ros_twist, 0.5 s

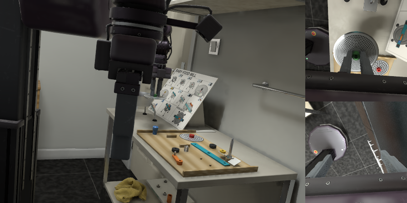R 212 -403 250, 0 0 -100, 0 -100 0, 110. L 302 492 165, 1 -1 -100, 92 38 0, 17. Base. Camera 222 -759 360, 6 98 -18, 99 -3 13

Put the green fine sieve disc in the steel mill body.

right_twist: {linear: {x: 0.000, y: 0.000, z: 0.000}, angular: {x: 0.00, y: 0.00, z: 0.00}}
right_gripper: {position: 0.110}
left_twist: {linear: {x: -0.065, y: 0.221, z: 0.033}, angular: {x: -0.01, y: 0.00, z: 0.02}}
left_gripper: {position: 0.012}
cmd_vel: {linear: {x: 0.000, y: 0.000}, angular: {z: 0.000}}
